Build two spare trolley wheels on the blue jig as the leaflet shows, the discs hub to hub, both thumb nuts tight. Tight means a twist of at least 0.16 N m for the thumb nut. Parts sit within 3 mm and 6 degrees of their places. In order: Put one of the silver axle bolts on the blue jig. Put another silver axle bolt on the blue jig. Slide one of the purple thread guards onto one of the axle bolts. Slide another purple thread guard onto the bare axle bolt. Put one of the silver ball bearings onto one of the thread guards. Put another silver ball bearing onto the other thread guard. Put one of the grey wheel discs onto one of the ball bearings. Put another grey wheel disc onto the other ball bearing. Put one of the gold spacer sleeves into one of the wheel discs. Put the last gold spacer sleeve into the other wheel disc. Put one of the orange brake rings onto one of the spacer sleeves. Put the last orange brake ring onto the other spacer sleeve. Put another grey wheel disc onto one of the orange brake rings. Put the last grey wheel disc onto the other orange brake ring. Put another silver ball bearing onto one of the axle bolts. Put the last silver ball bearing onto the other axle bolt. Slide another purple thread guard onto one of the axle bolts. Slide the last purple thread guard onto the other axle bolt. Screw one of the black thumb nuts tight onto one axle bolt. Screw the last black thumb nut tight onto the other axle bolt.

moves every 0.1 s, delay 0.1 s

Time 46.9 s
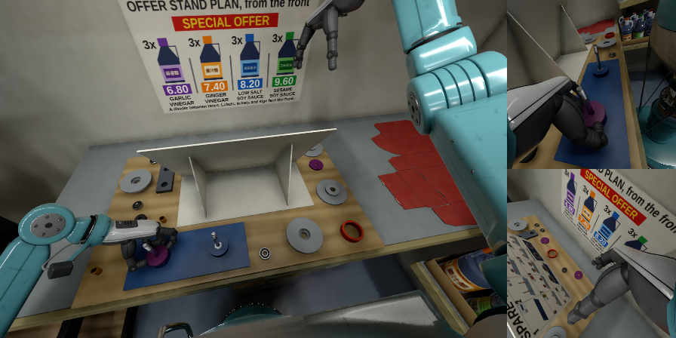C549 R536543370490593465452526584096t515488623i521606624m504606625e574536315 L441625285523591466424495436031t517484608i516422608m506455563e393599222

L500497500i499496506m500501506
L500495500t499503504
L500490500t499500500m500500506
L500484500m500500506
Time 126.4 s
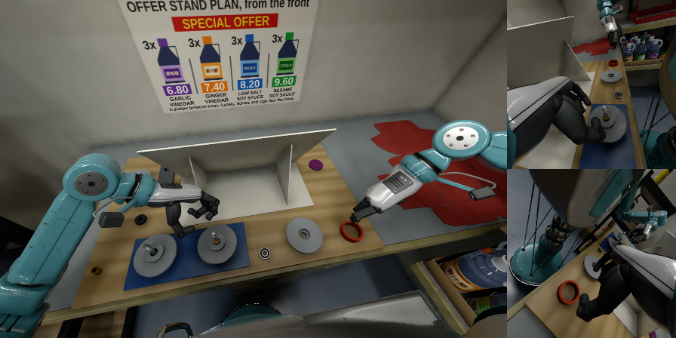C549 R570606303500600500406500467035t515513611i515582612m506543574e633542259 L469603295530588463422500437017t517476606i517431607m506457574e399597249

L449499492500503500500
L449501492500503500500
L449503491499504500500e480488477
L449505491499504500500
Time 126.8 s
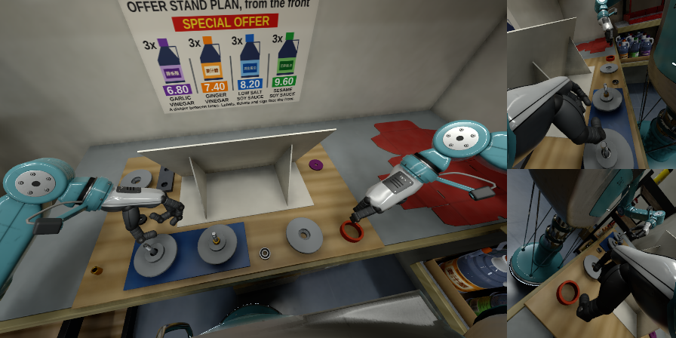C549 R570605303500600500406500467035t515513611i515582612m506543574e633542259 L448603292529588463420501440017t517476606i517431607m506457574e387591239

L449508492500504501500
L449510492500504501500
L450512492499504500500
L452515492499503500500
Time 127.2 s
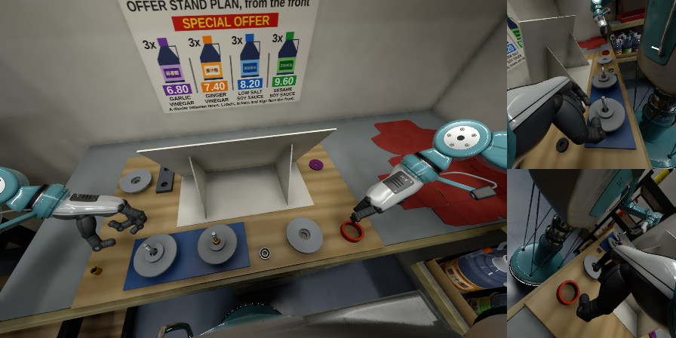C549 R570605303500600500406500467035t515513611i515582612m506543574e633541259 L427605288526588461417501445017t517476606i517431607m506457574e381586230

L454520493500503501500
L456523493500504501500
L466521494e496493498
L478516496500502501500e494491499
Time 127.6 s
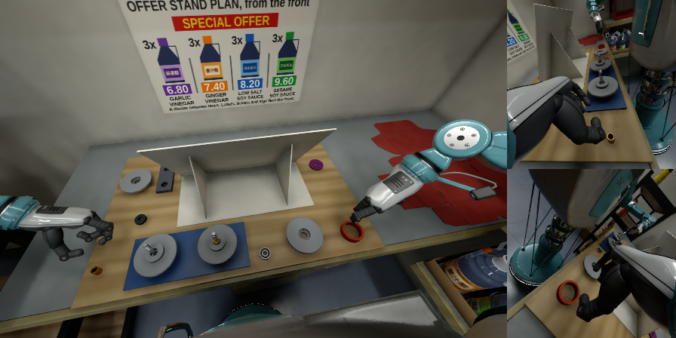C549 R570605303500600500406500467035t515513611i515582612m506543574e633541259 L407613285525588460414501449017t517476606i517431607m506457574e378582225

L490509498e496493500
L497504500e498497500
hold
L500500500
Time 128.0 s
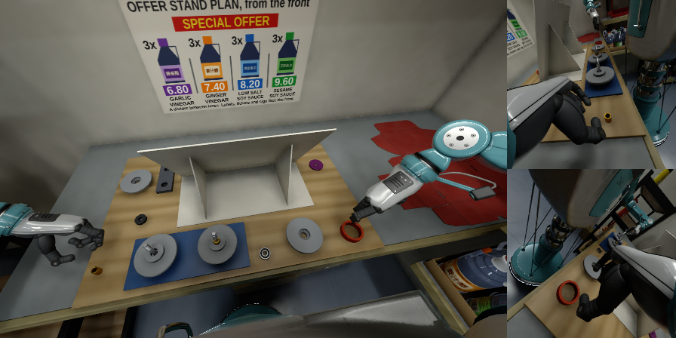C549 R570605303500600500406500467035t515513611i515582612m506543574e633542259 L401618284524588459413500450017t517476606i517431607m506457574e376580225

hold
hold
hold
L504504494
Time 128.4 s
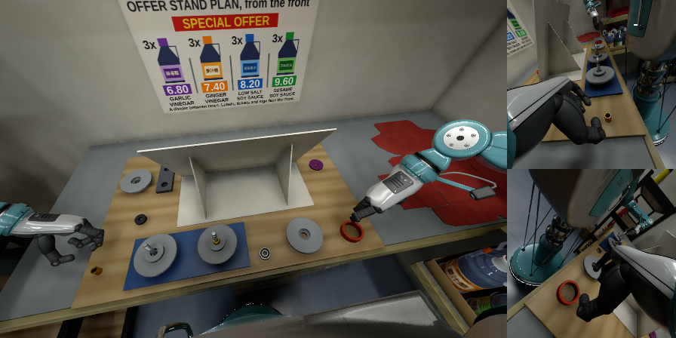C549 R570605303500600500406500467035t515513611i515582612m506543574e633542259 L401618284523588459413500450017t517476606i517431607m506457574e376579225

L508509488
L509514485
L508517487
L506518492
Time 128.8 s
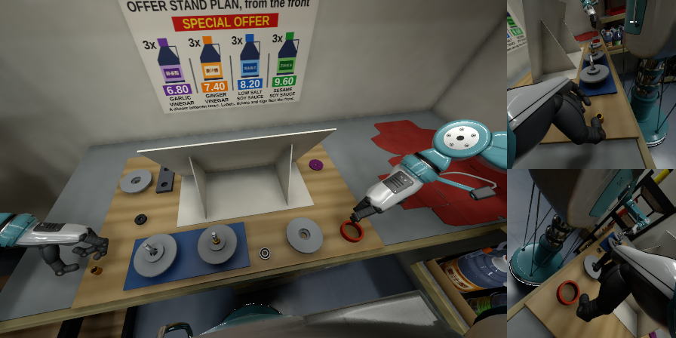C549 R570605303500600500406500467035t515513611i515582612m506543574e633542259 L403622279523588459413500450017t517476606i517431607m506457574e376580221

L503516495
L501513498
L501509499
hold
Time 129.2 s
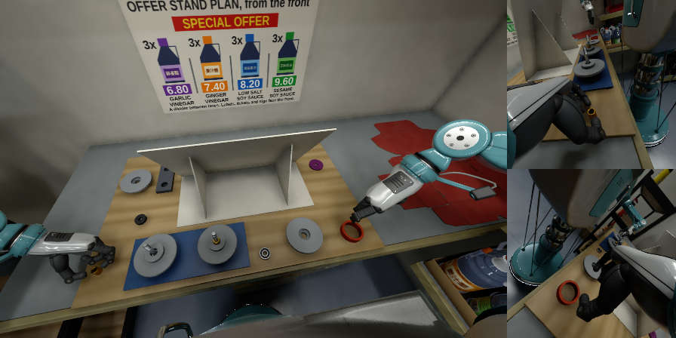C549 R570605303500600500406500467035t515513611i515582612m506543574e633542259 L405629278524588459413500450017t517476606i517431607m506457574e378582218

L500501500
Lt500498500i500502501
Lt500495500i500504501
Li500505500
L500500500i501505500
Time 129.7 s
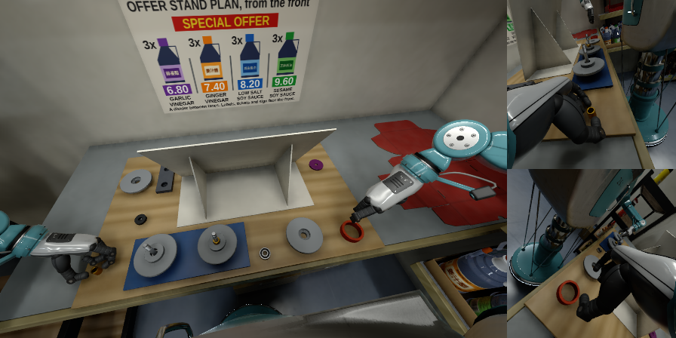C549 R570605303500600500406500467035t515513611i515582612m506543574e633542259 L405629277523588459413500450015t517474607i517432608m506457574e378583218

Lt500498500i501505500
Li500505500
Lt500498500i500505500
Lt500497500i500505500
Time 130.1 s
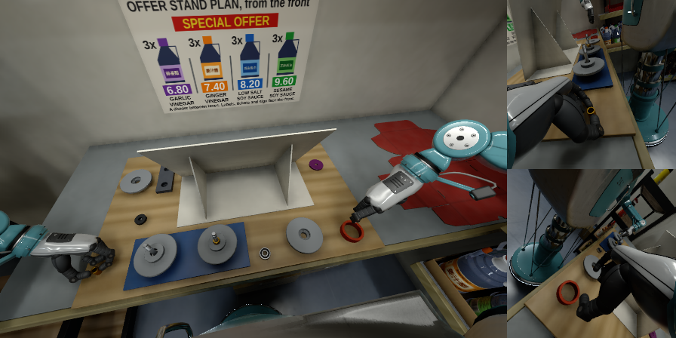C549 R570605303500600500406500467035t515513611i515582612m506543574e633542259 L405629277523588459413500450008t517470607i518438608m506457574e378583218

Lt500496500i500505500
Lt500500499i500501499
Lt501499498i501503497m500500498
Lm500500497
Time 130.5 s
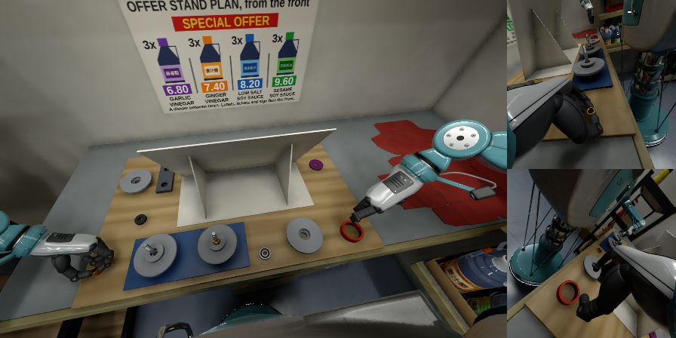C549 R570605303500600500406500467035t515513611i515582612m506543574e633542259 L405629277523588459413500450005t517469607i518441609m506457574e378582218

Lt501496499i501504499m500500497
Lm500500497
Lm500500497
Li500504498m500500497
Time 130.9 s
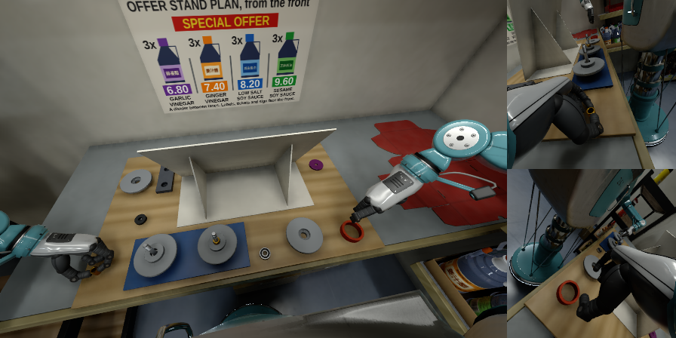C549 R570605303500600500406500467035t515513611i515582612m506543574e633542259 L405629277523588459413500450004t518468606i519442608m506456571e378583218

hold
Lt499498499m500499498
L500496500
L500492500
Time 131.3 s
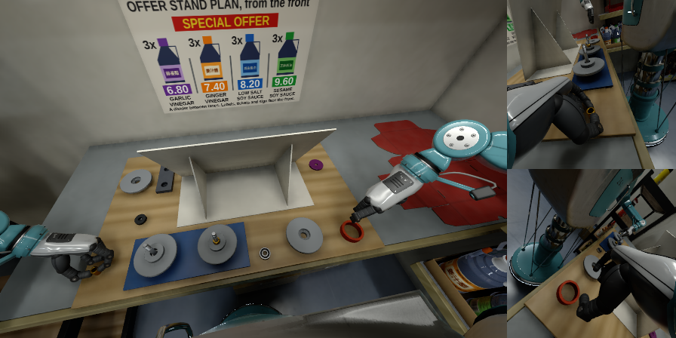C549 R570605303500600500406500467035t515513611i515582612m506543574e633542259 L405629277523588459413500450004t518468607i518441609m506456568e378582218

L500490500
L500489500
L500487500
L500487500
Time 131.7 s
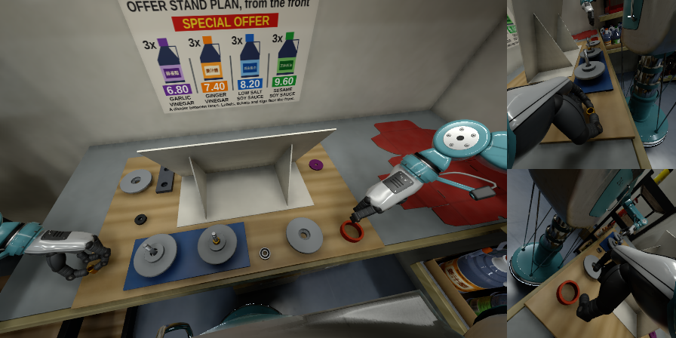C549 R570605303500600500406500467035t515513611i515582612m506543574e633542259 L405625277523588459413500450004t517467607i518441609m506455567e377581218

L500492500
hold
hold
hold
L505493501
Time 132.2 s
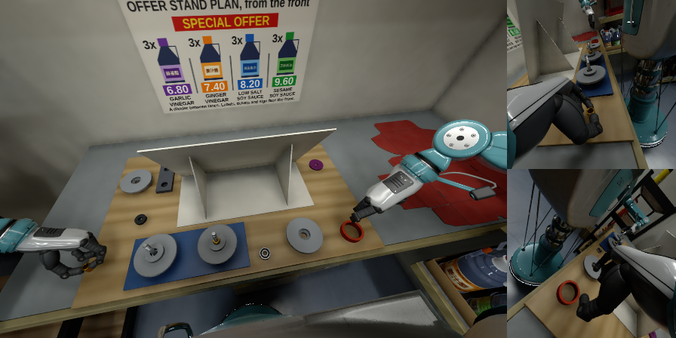C549 R570605303500600500406500467035t515513611i515582612m506543574e633542259 L405622277523588459413500450004t517467607i518441609m506455567e376580218

L512486503
L521479505
L528475506
L533474507
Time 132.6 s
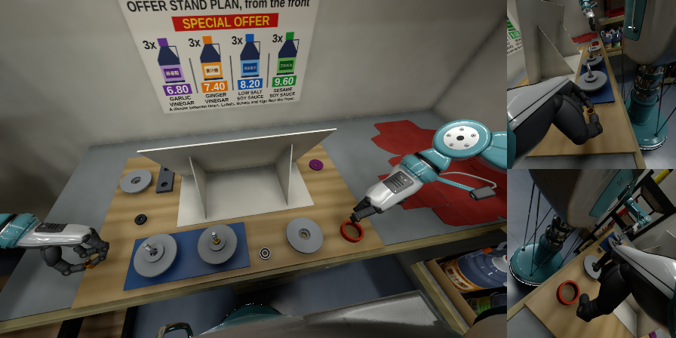C549 R570605303500600500406500467035t515513611i515582612m506543574e633542259 L410616279523588459413500450004t517467607i518441609m506455567e376579219

L535477507
L536480508
L537482508
L539485508
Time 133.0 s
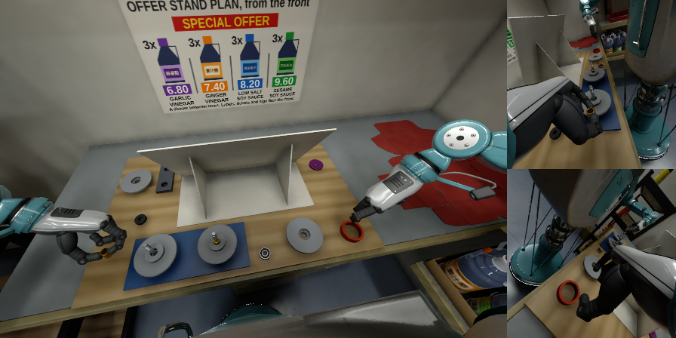C549 R570605303500600500406500467035t515513611i515582612m506543574e633542259 L424607282523588459413499451004t517467607i518441609m506455567e377580224

L538488508t500500499i501503498
L529494506
L519499504m500501501
L509501502
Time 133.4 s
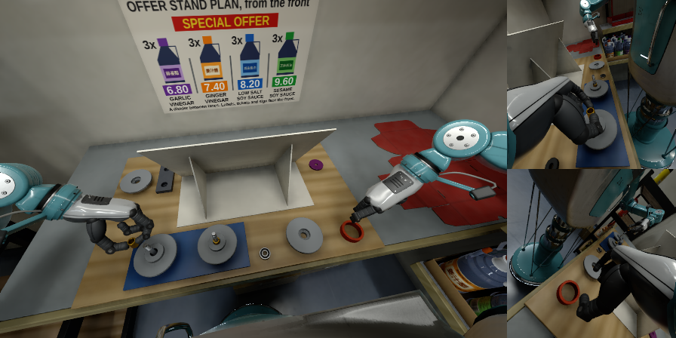C549 R570605303500600500406500467035t515513611i515582612m506543574e633542259 L439602285523588459413500451005t517468606i519442608m506455567e380584233

L503501501
hold
hold
hold
